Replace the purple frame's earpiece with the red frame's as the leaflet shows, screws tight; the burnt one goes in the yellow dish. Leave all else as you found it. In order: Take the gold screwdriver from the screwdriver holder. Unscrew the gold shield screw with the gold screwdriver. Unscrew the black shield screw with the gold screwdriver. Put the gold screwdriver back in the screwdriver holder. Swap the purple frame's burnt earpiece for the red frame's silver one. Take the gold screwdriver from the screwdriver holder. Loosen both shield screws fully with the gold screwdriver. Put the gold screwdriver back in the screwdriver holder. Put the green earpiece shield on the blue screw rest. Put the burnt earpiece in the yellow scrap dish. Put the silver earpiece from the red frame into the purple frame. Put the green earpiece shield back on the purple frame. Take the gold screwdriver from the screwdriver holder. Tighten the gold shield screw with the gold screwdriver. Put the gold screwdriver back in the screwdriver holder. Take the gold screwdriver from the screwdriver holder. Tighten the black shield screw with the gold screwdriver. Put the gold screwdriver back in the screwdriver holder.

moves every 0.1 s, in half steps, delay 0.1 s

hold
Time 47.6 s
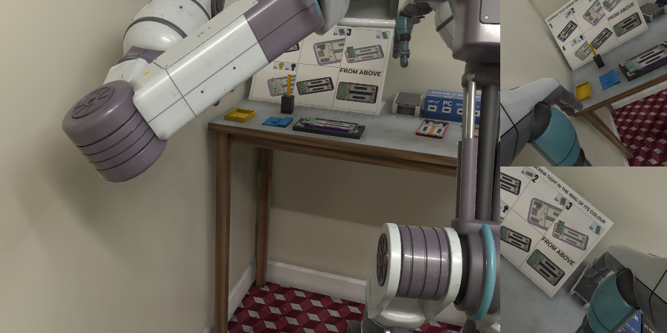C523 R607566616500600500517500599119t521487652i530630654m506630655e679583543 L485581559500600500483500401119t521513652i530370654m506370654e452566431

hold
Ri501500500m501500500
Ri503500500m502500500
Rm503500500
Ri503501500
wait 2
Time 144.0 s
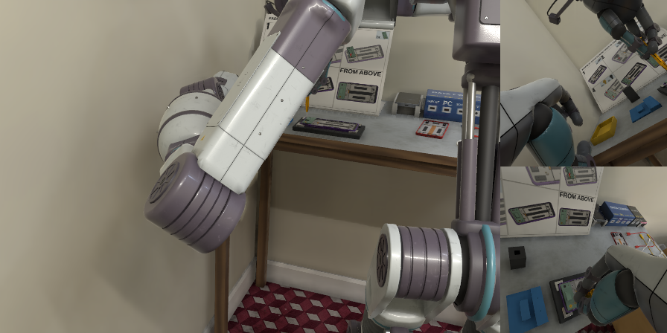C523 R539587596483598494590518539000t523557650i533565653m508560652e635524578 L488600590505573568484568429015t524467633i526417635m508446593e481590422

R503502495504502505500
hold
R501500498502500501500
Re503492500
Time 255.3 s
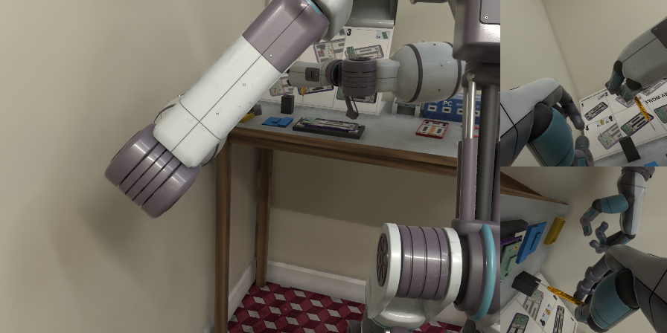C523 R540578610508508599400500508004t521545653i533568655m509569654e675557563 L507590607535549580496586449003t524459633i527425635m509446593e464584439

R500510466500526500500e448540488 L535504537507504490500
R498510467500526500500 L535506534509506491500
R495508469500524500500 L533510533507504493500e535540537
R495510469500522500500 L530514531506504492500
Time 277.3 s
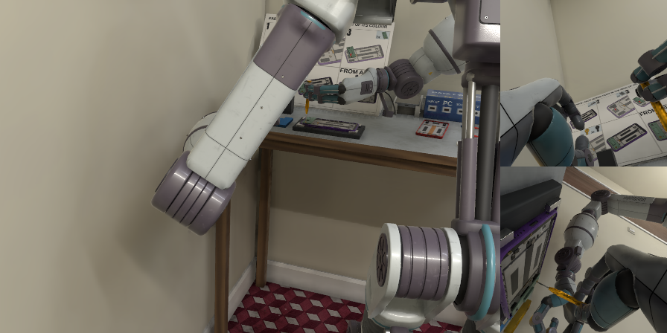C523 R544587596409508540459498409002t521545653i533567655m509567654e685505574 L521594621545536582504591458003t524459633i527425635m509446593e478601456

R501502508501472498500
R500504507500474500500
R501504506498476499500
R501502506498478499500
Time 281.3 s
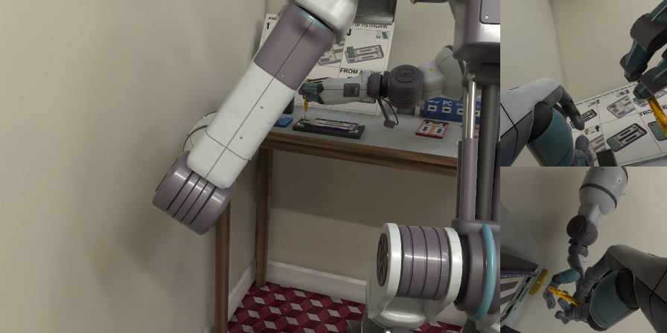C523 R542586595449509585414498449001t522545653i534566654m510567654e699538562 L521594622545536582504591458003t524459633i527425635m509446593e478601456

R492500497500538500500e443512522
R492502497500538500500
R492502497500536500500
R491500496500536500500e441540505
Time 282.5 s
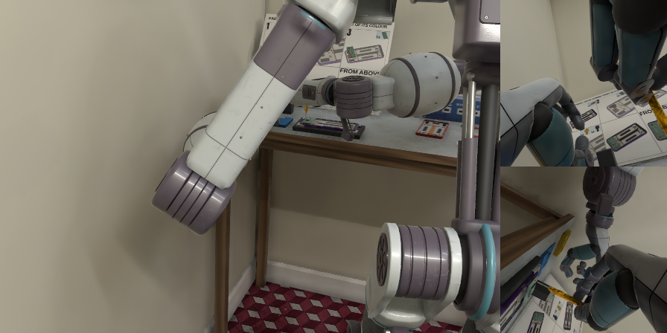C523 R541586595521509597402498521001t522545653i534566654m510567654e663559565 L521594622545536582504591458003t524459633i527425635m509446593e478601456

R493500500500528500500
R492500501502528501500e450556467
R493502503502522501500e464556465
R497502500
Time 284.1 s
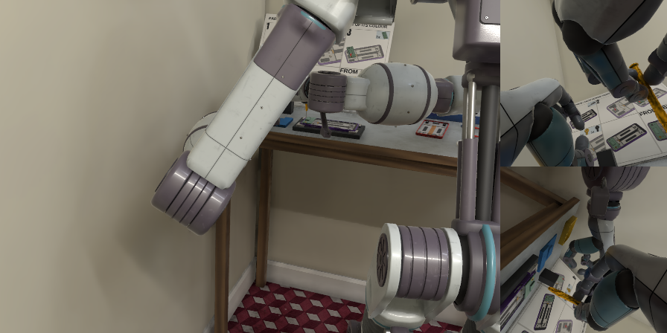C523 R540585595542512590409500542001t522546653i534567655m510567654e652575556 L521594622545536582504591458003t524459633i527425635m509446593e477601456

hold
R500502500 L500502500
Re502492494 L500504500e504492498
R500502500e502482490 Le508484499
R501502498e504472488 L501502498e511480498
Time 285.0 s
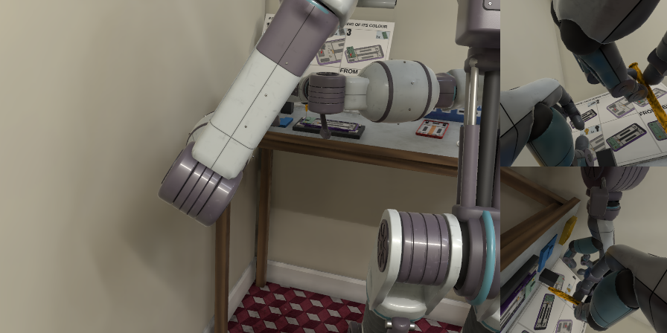C523 R540585595542511590409500542001t522546653i534567655m510567654e652568552 L521594621545535582504591459003t524459633i527425635m509446593e481596456

R498506499497498500500e500452478 Le514466500
R498502499e499450477 Le513468502
Re496450478 L498502499e512468501
Re496454478 L500500500e510472502
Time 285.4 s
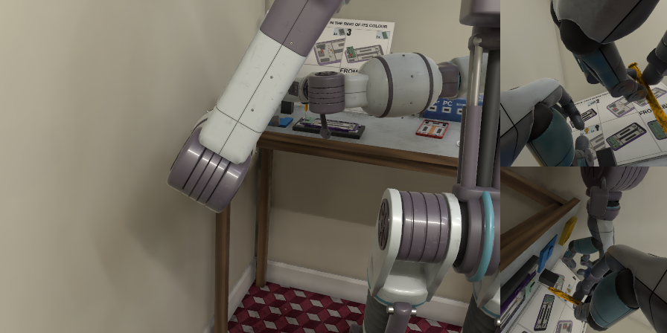C523 R540585595542512590409500542001t522546653i534567655m510567654e652557548 L521595621545536582504591458003t524459633i527425635m509446593e485589456

R501500498e495460479 Le508476503
R501500498e495468482 L500500500e506482502
R500498500500500500500e496474488 L500498500500500500500e503486502
R500496503 L500496500
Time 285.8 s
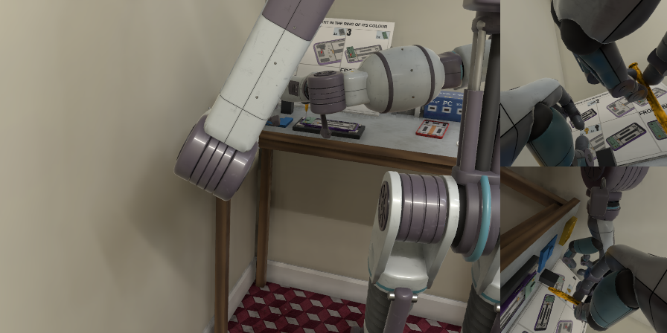C523 R540585595541512590409500542001t522546653i534567655m510567654e651548543 L521594621545536582504591458003t524459633i527425635m509446593e487585457

Re499490494
R500500500 L499500502
hold
hold
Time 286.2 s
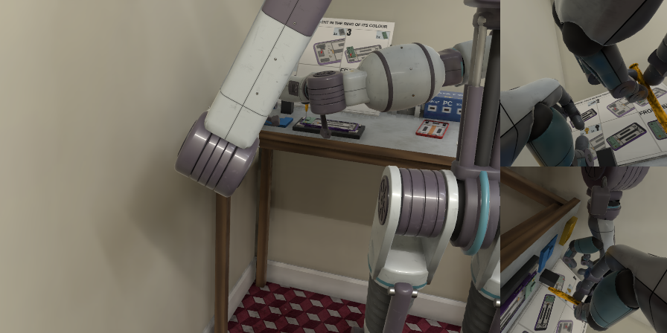C523 R540585595542511590409500542001t522546653i534567655m510567654e651546542 L521594622545535582504591458003t524459633i527425635m509446593e487583457

hold
R500496503500500500500
R502502501
R500504500498500499500
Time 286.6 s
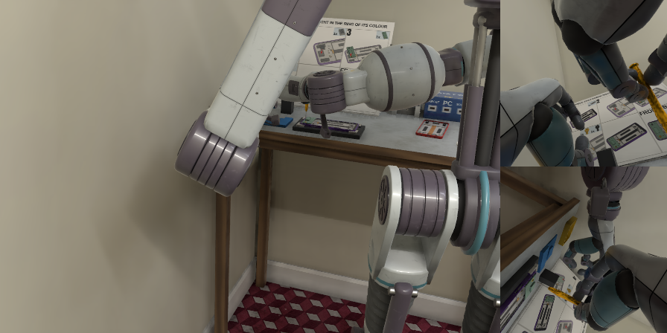C523 R540585595542512590409500542001t522546653i534567655m510567654e651546542 L521594622545536582504591458003t524459633i527425635m509446593e487583457

hold
hold
R500500500
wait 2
R500500500
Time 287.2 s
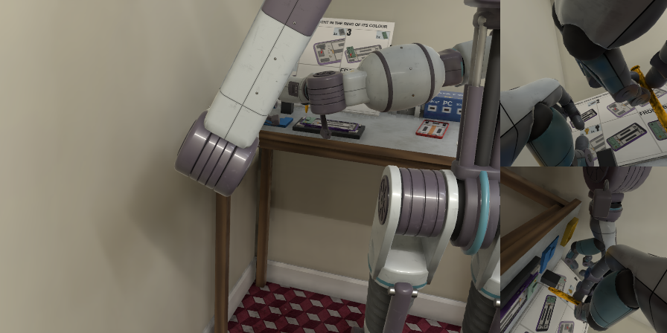C523 R540586595542512590409501542001t522546653i534567655m510567654e651546542 L521594622545536582504591458003t524459633i527425635m509446593e487583457

R500502500
R500504500
R499502502
R499502502
R500504500
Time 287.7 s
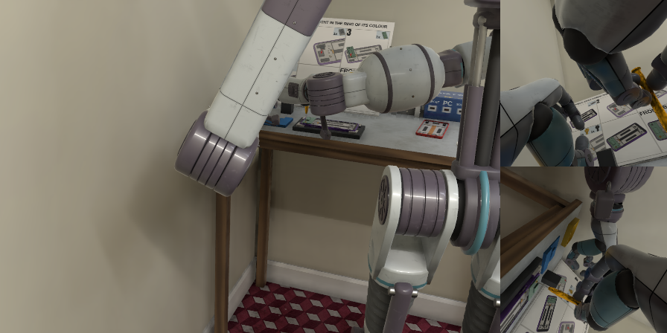C523 R540587595542512590409501542001t522546653i534567655m510567654e650547542 L521594622545536582504591458003t524459633i527425635m509446593e487583457

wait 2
R502502501
hold
Ri497490496m498493497
R502500501
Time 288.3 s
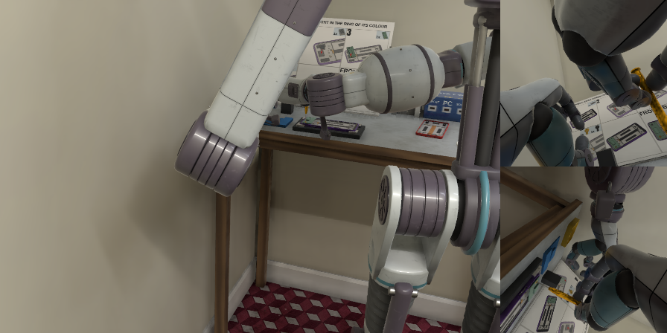C523 R540587595542512590409501542001t522546653i534567655m510567654e650547541 L521594621545536582504591458003t524459633i527425635m509446593e487583457

R502496501
R503494500
hold
hold
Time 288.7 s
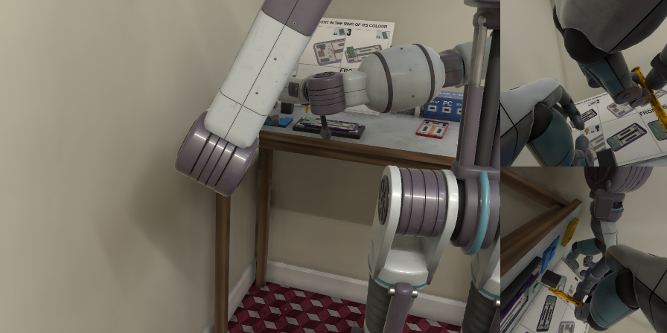C523 R540586595542512590409501542001t522546653i533567655m508567654e651547542 L521594622545536582504591458003t524459633i527425635m509446593e487583457

R500502500
R500504500
R500506500
hold
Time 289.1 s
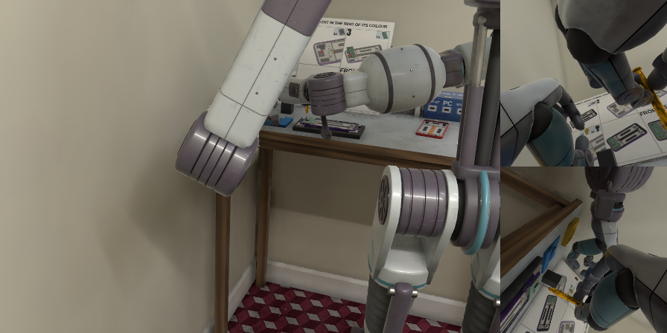C523 R540587595542512590409501542001t522546653i533567655m508567654e651547541 L521594622545536582504591458003t524459633i527425635m509446593e487583457

hold
hold
R501496498
R498492499500502500500
R496492502500508500500
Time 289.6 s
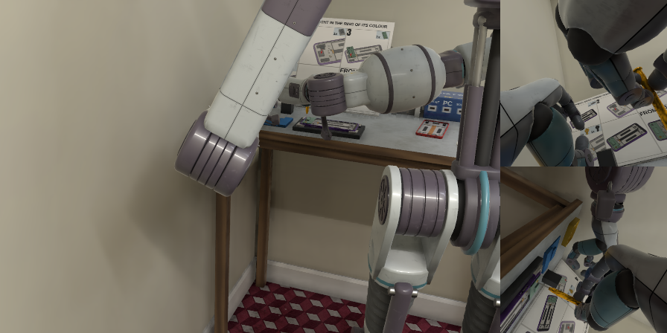C523 R541587595542512590409501542001t522546653i533567655m508567654e651547541 L521594622545536582504591458003t524459633i527425635m509446593e487583457

R495494504500514500500e474524484
R496498502500512500500t502519493e483532479
Re495526482
R501500498502498501500
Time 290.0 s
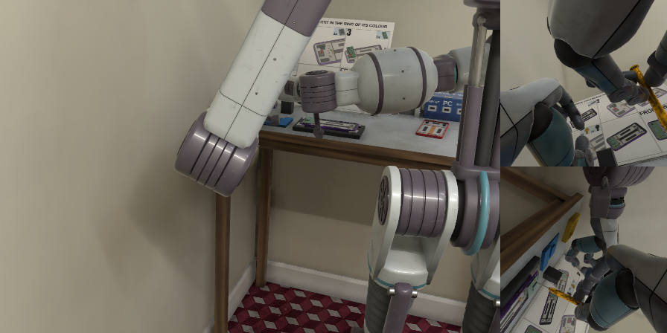C523 R540586595548513587413501549001t521546653i533567655m508567654e647551539 L521594621545536582504591458003t524459633i527425635m509446593e487583457

R504502498502492501500
R503502500500490500500
R503502500500492500500
hold
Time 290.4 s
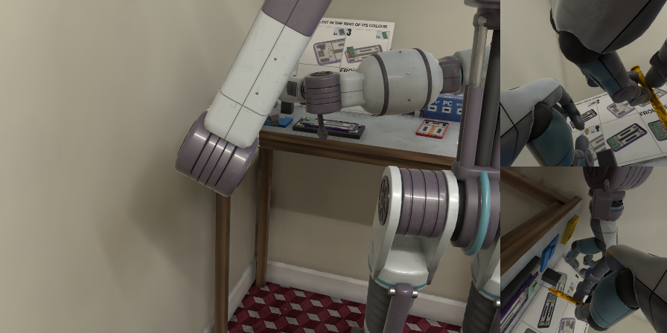C523 R540586595544513589410500544001t521546653i533567655m508567655e650552538 L521594622545536582504591458003t524459633i527425635m509446593e487583457

hold
hold
R498502499502496501500
R500504497502490501500
R502504497502490501500
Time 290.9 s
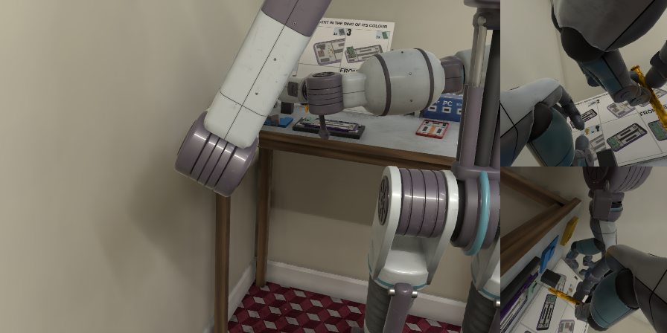C523 R540586595542512590409500542001t521546653i533567655m508567655e651551538 L521594622545536582504591458003t524459633i527425635m509446593e487583457

R503504500502494501500
R502504501500494500500
R500504500500494500500
hold
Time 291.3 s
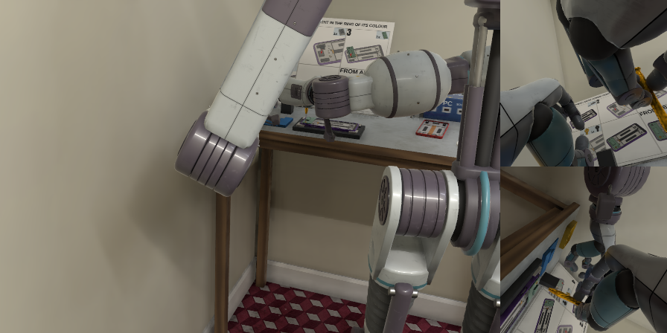C523 R540587595537512592407499537001t521546653i533567655m508567655e655550539 L521594622545536582504591458003t524459633i527425635m509446593e487583457

hold
hold
R503502500500490500500 L500500500
R506504499500482500500
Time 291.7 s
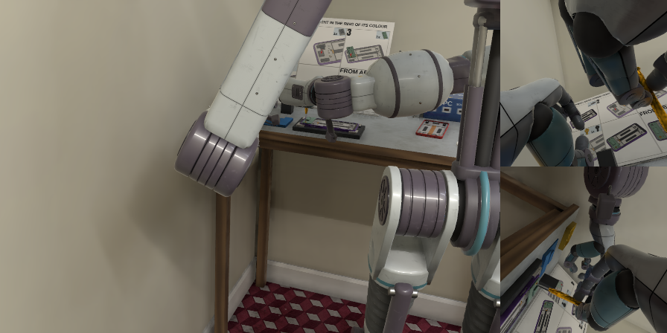C523 R540587594535511593407499536001t521546653i533567655m508568655e655550539 L521594621545536582504591458003t524459633i527425635m509446593e487583457

R510502500500478500500e541472514
R507502500498476499500
R508502503498474499500
R507502500500474500500
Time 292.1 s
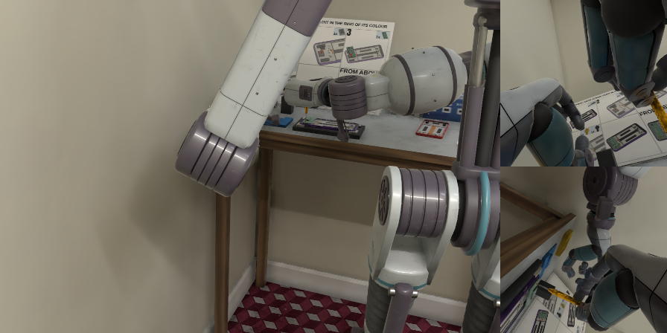C523 R540587594521511597402499521000t520546653i533567655m508568655e663545541 L521594621545536582504591458003t524459633i527425635m509446593e487583457

R509502501500472500500
R509502501500472500500e545460512
R508502503500472500500t504518494i498490496m500491495
R507502505499472502500
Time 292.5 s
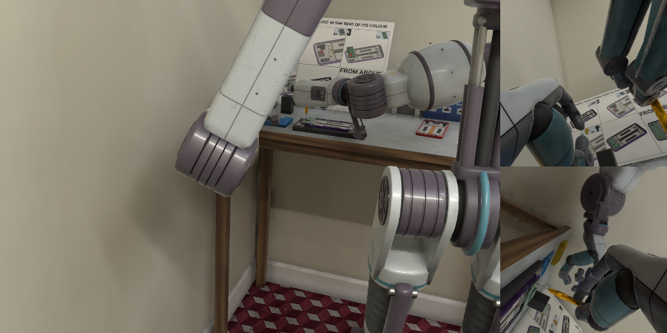C523 R541587594499511599400499499000t521546653i533566655m508568655e675536544 L521594621545536582504591458003t524459633i527425635m509446593e487583457

R508502503497472500500
R508502503498474499500
R508502503500476500500e530472506
R508502503500480500500
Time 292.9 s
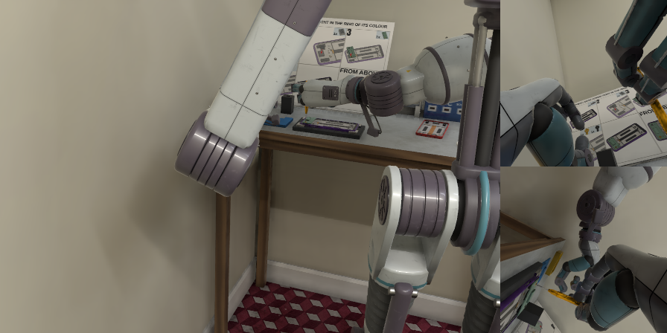C523 R541587594482512598402498482000t521546653i533566655m509568654e681532544 L521594621545536582504591458003t524459633i527425635m509446593e487583457

R503502502498488499500
hold
R500502503500498500500
R502502501
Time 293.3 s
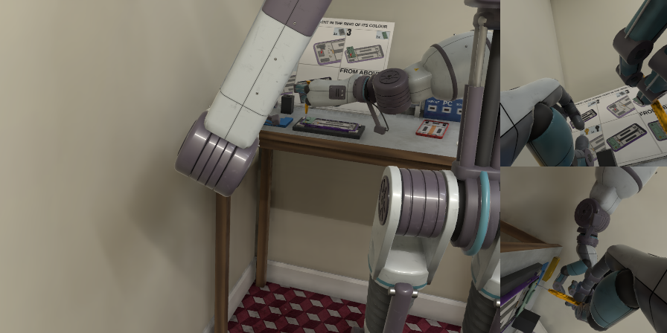C523 R542587594473512595404498473000t521546653i533566655m509567654e685528545 L521594621545536582504591458003t524459633i527425635m509446593e487583457

hold
hold
R499500502
R499496502
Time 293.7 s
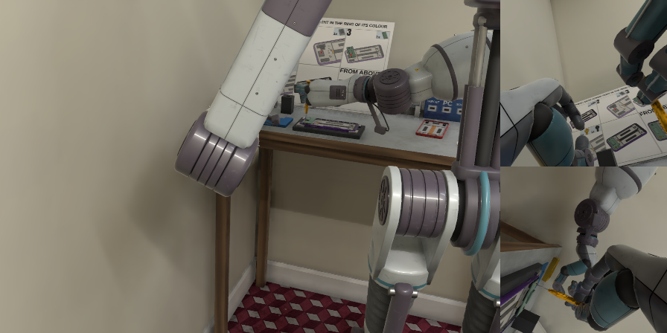C523 R542587594472512595404498472000t521546653i534566655m509567654e685529545 L521594621545536582504591458003t524459633i527425635m509446593e487583457

R500496503499496502500
R505496503495492504500
R506500502496492502500
R503502500499494502500
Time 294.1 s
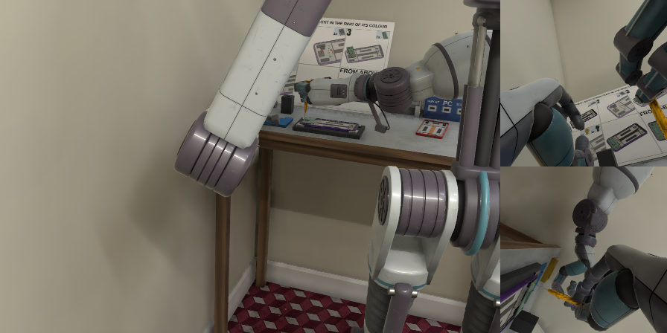C523 R542587595470513594405497470000t521546653i534566655m509567654e686528545 L521594622545536582504591458003t524459633i527425635m509446593e487583457

R501504498500496500500
R500502500
hold
hold
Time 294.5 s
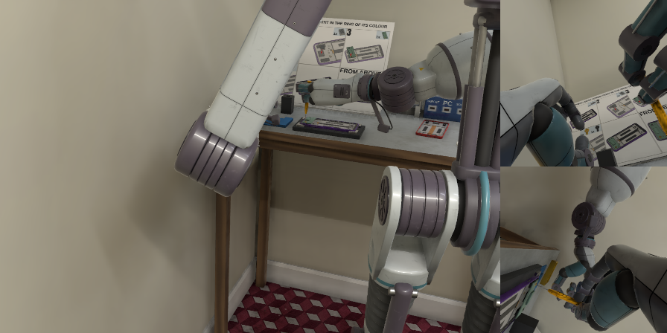C523 R542587594467514593406496467000t521546653i534566655m509567654e688528544 L521594622545536582504591458003t524459633i527425635m509446593e487583457

R500496500
R501494498t503515495i498492497m499493497
R500496497500500497500t503514496
R501500496501502496500t502513496i499493497m499494497
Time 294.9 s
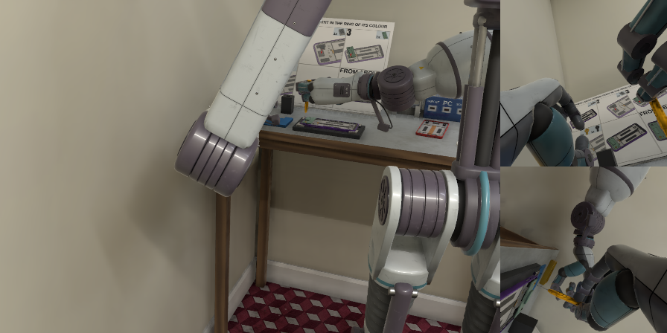C523 R542586594467514593406496467000t521546653i533566655m509567654e688527544 L521594622545536582504591458003t524459633i527425635m509446593e487583457

R500500497500500497500t502512496
R500502500498498499500
R500500503500496500500i498494498m500495497
R502502501t502512496i498495498
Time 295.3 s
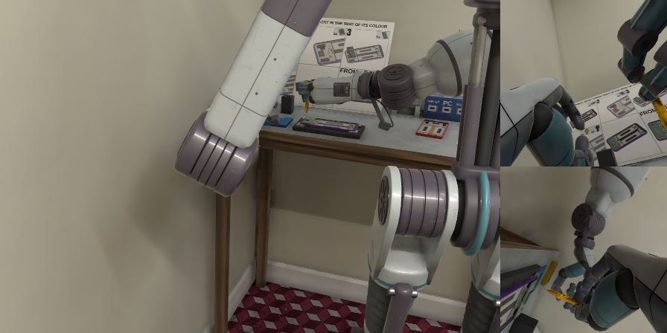C523 R542586594467515593406498467001t521545653i534566654m508567654e688526545 L521594621545536582504591458003t524459633i527425635m509446593e487583457

R502502501500498500500m500495498
R500500500t502511497
hold
hold
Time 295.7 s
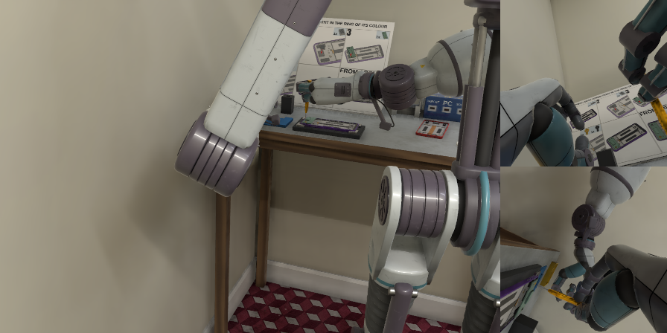C523 R542586594465515593406498465001t521546653i533566654m509568654e688526545 L521594621545536582504591458003t524459633i527425635m509446593e487583457

R502500497500498500500
R505502496500496500500
R505502496500496500500
R503502500500496500500
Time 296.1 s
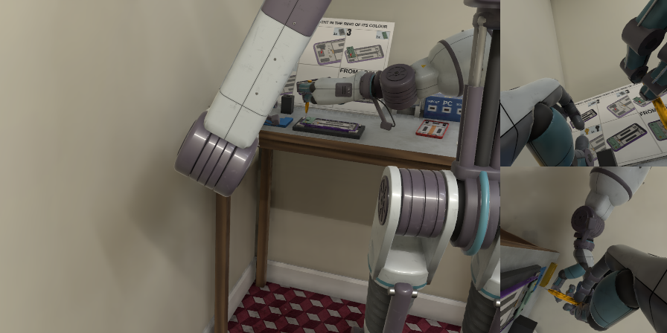C523 R543587594464515592407498464001t521545653i533566654m509567654e689526544 L521594622545536582504591458003t524459633i527425635m509446593e487583457

R502502501500496500500e502496501
R500504503500496500500
hold
hold
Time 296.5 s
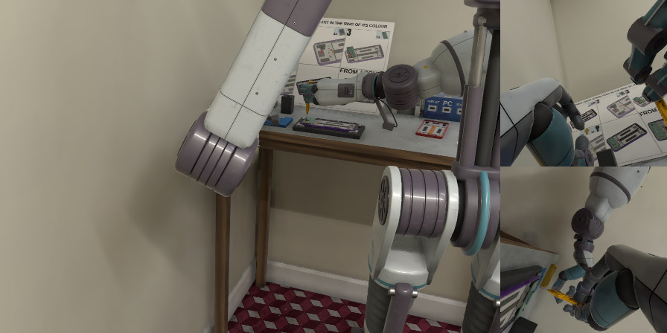C523 R543587594461514591408498461001t521545653i533566654m509567654e690526544 L521594622545536582504591458003t524459633i527425635m509446593e487583457

hold
hold
R500502500500498500500
R500502500500494500500
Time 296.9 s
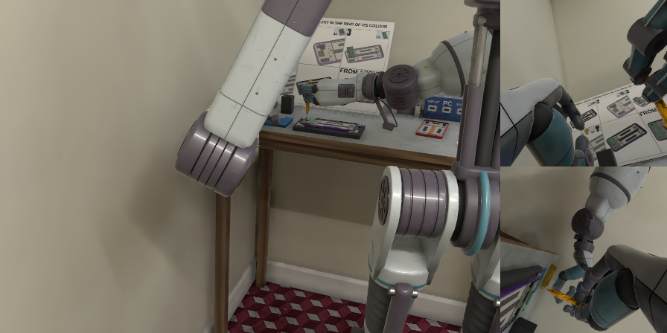C523 R543587594461514591408498460001t521545653i533566654m509567654e690526544 L521594621545536582504591458003t524459633i527425635m509446593e487583457

R502502501500492500500
R500502503500494500500
R500502503500494500500
R500502503500494500500
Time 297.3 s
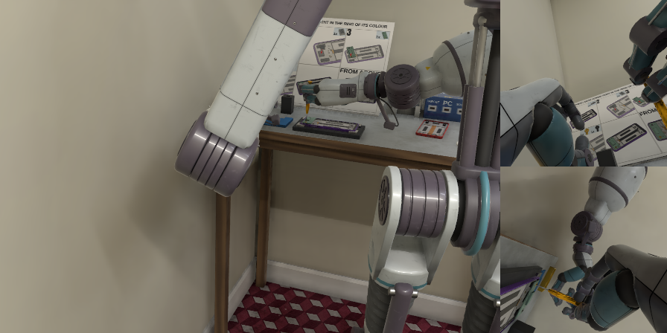C523 R543587594456514589410498456001t521545653i533566654m509568654e691526543 L521594621545536582504591458003t524459633i527425635m509446593e487583457

R500502503500494500500
R500502503500494500500
R502502501500492500500i499495499m499494497
R502504501
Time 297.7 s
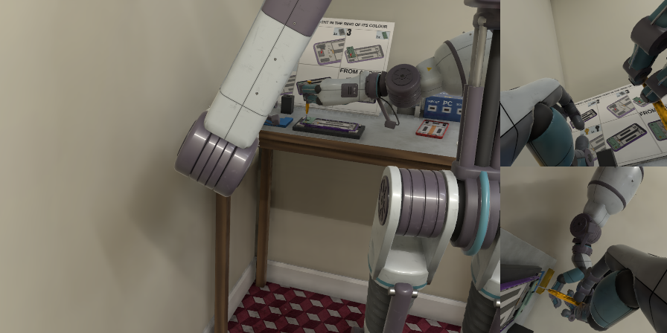C523 R543587594452514587412498452001t521545653i533566654m509568655e692526543 L521594621545536582504591458003t524459633i527425635m509446593e487583457

R499504502500496500500
hold
hold
R500502500
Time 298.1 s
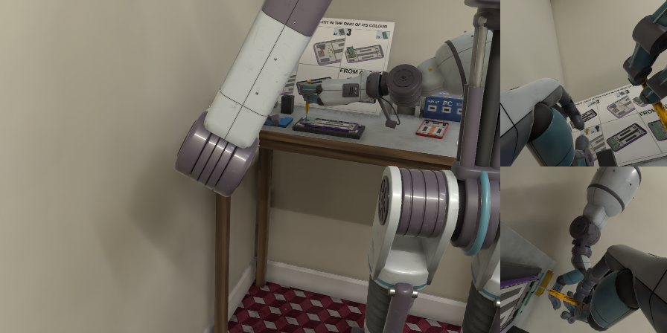C523 R543587594450514585414498450001t521545653i533566655m509568655e693526542 L521594621545536582504591458003t524459633i527425635m509446593e487583457

hold
R502502501500498500500
R502502501500496500500
R500500503500492500500
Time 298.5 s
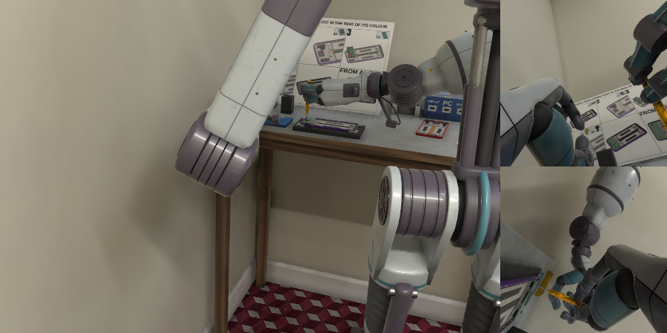C523 R543587594449514585414498449001t521545653i533566655m509568655e693526542 L521594621545536582504591458003t524459633i527425635m509446593e487583457

R500500503500490500500
R502502504500490500500
R502500504500488500500
R502500501500486500500
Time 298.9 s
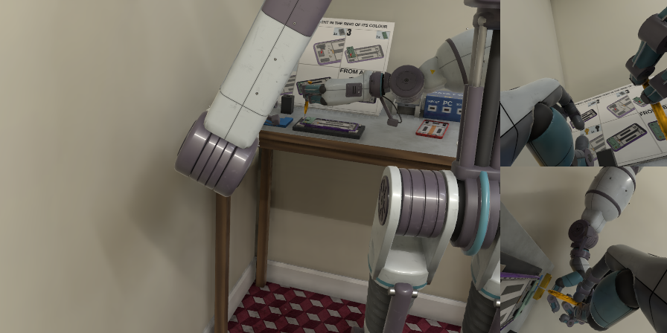C523 R543587594443514581418498443001t521545653i533566655m509567654e693524544 L521594622545536582504591458003t524459633i527425635m509446593e487583457

R502500504500486500500
R502502504500488500500
R500500503500488500500
R502502501500486500500
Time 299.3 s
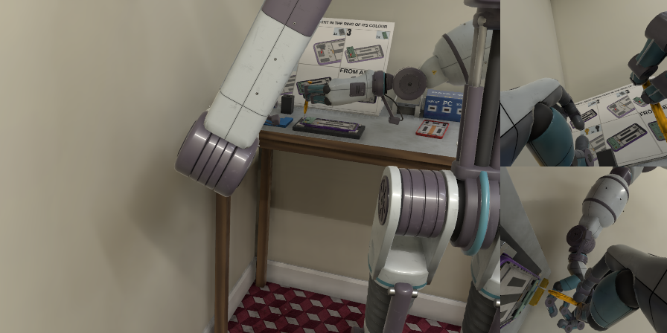C523 R543587595436514575424498435001t521545653i533566655m509567654e690514549 L521594622545536582504591458003t524459633i527425635m509446593e487583457

R503500502500486500500
R502500504500488500500
R502502504498488499500
R500500503498486499500e479474512
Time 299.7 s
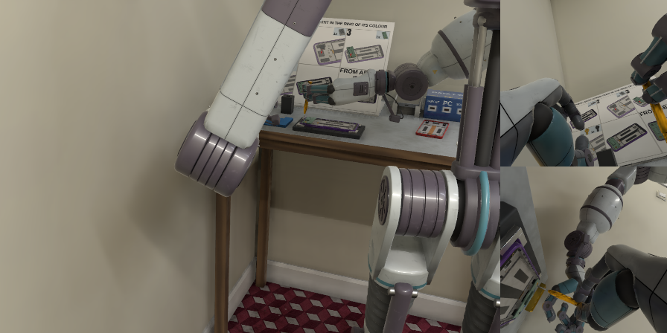C523 R544587595429514569430498428001t521545653i533566655m509567654e685505554 L521594622545536582504591458003t524459633i527425635m509446593e487583457

R502500504500486500500
R502502504500488500500e484486509
R502502504500488500500e487490508
R503500502500488500500e488490506
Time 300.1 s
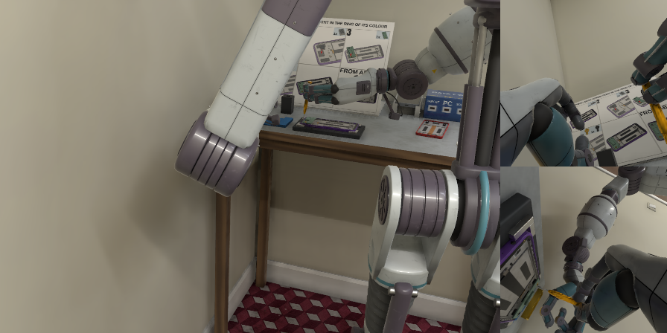C523 R544588595421514560439498421001t521545653i533566655m509567654e680500557 L521594621545536582504591458003t524459633i527425635m509446593e487583457

R502500504500486500500e488490506
R500500503500486500500
R500502503500488500500e485494507
R500500503500488500500e488496504
